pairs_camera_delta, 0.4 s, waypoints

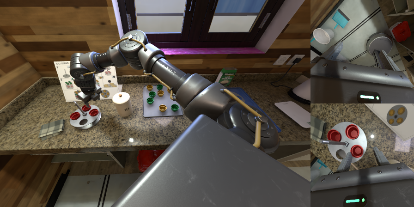R -389 -10 647, -33 49 81, 51 -63 59, 64. L -531 379 138, 0 68 73, 73 -50 47, 110. Base. Head -43 47. Camera 601, 0 -68 -73

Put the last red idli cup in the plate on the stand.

R: position x=+73 y=-109 z=+13 rotation rx=+4.0 ry=+2.4 rz=+10.6 | L: position x=+0 y=-1 z=+0 rotation rx=+0.0 ry=+0.0 rz=+0.0 | base forward=+0 left=+0 turn_left=+0.0 | head pan=+0.1 tilt=+0.1
